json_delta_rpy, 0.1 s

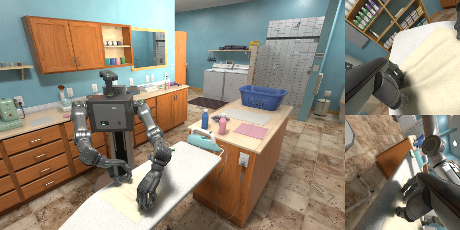R 744 205 897, 32 37 -87, -71 70 4, 36, tips 16 33 148, 24 97 149, 5 75 149, -15 76 145, -33 79 130. L 905 358 898, 11 8 -99, -70 71 -2, 39, tips 17 -27 148, 25 -92 150, 5 -76 149, -15 -77 145, -32 -79 130. Camera 1575 434 1611, -93 6 -36, 7 100 -1

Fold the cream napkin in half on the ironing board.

{"right": {"position": {"x": 0.4, "y": -0.2, "z": -0.1}, "grip": 0.17}, "left": {"position": {"x": 0.4, "y": -0.3, "z": -0.1}, "grip": 0.12, "thumb": {"thumb_x": -0.1, "thumb_y": -2.4, "thumb_z": -0.4}, "index": {"index_x": -0.2, "index_y": 1.1, "index_z": 0.0}, "middle": {"middle_x": 0.0, "middle_y": 1.2, "middle_z": 0.8}}}
